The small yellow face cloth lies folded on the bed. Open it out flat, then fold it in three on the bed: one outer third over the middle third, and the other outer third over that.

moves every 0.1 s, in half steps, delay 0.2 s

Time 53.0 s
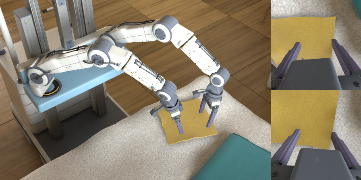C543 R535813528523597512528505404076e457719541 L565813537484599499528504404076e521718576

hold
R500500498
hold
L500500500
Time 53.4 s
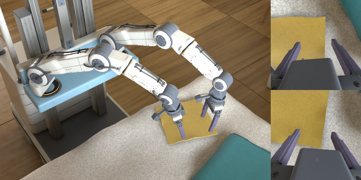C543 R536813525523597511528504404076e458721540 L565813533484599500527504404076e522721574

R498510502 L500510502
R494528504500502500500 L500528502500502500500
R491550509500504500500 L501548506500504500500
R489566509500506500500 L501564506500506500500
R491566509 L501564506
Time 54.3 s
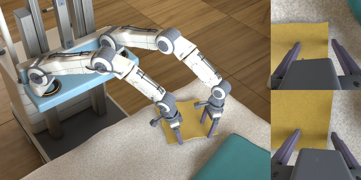C543 R534826527524597510525504403076e460725540 L565827535484599500525504403076e524728573

R498510500500502500500 L500508500
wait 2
R497510506500500500494 L499508506500500500493
R495508512500500500489 L497508512500500500488
R495506512490500499500 L497504512490500499500
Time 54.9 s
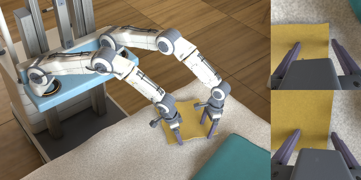C543 R534826527525596510524504403074e460725540 L565827535484599500525504403075e524728573

R495502510478500498497 L497500510480502496497
R497498508467500495500 L497496508467500493500
R497496506461500491497 L497494506461500491500
R497494508459500491500 L497492508459500489500
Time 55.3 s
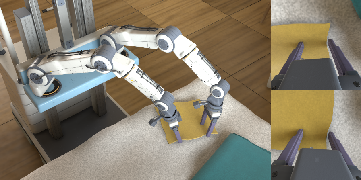C543 R533826528526597504524498403062e459722544 L565826536485599494524498403060e524722576

R497494508457500490500 L497492508459500489497
R497494510457500492500 L497494510459500489500
R497496512459500491496 L497494510461500491496
R497502512471500492500 L497500512471500492500
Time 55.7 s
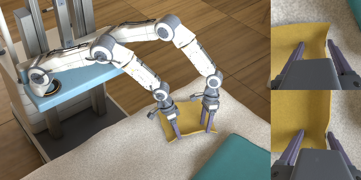C543 R533824529531593482523475406058e458716552 L565824537491596472523474406057e523713584

R497506510486500495490 L497504512486500497490
R497512508502500500490 L497510510502500502500
R498512504516500505500 L499512506516500505500
R498518500529500510500 L498516502529500508500
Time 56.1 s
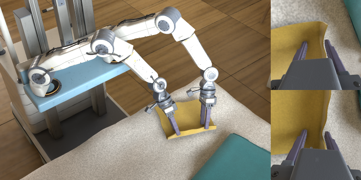C543 R533823531535589469522460411043e458715556 L564823539494591458522460411042e524711588

R498520500539500511497 L498518500539500511497
R498522502545500512500 L498520500545500512500
R498520502547498512500 L498520500547500512500
R500514500547498512500 L500512500547500512500
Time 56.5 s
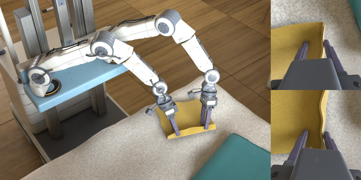C543 R533824531531594484523476406039e459717550 L564825539490596473523476406038e524715582

R502506498543498510490 L500504498543500510490
R503500492531498507500 L501500492531498507500
R505498488516498503490 L503498488516498503490
R505502486506500501490 L503500486506500499490
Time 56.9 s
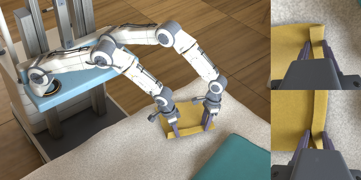C543 R533826531524597508524502403030e459723542 L564826539484599498524502403028e524724575

R503502488502500500492 L503502486502500500493
R501502490
hold
hold
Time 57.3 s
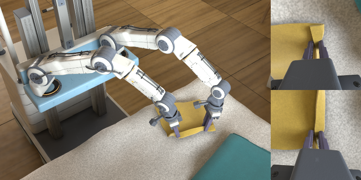C543 R533826529524596513524507403013e460725540 L565826536483599503524507403012e524727573

R500502498500500500494 L500502500500500500494
R500502500500500500494 L500502500500500500494
hold
R498504500
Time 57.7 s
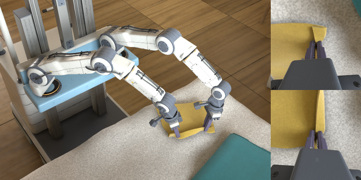C543 R534825528524596513525507403007e460725540 L565826536483598503524507403005e524728573

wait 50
R503492484494500501500 L505490486494500499500
R507482467488500499500 L509480467488500497500
R513480443486500497500 L515478444488500495500
R516482430 L518482430492500497500
